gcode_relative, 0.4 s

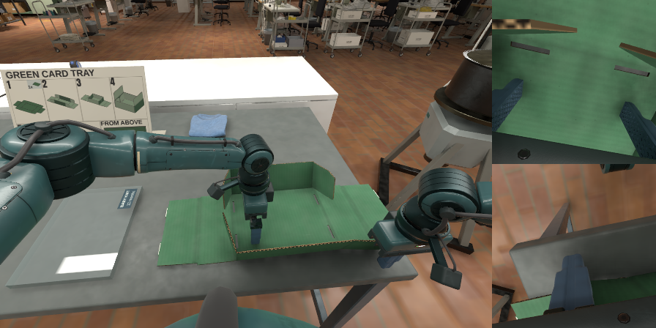R 291 -316 37, 0 0 -100, -1 100 0, 0. L 439 -56 15, 0 0 -100, 100 1 0, 110. Base. Head -6 41. Camera 111 -8 487, 75 -7 -66, -10 -100 0

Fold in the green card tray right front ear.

T1 G91 G1 X42.0 Y-5.2 Z0.5 A0.0 B0.0 C0.0 S0.4
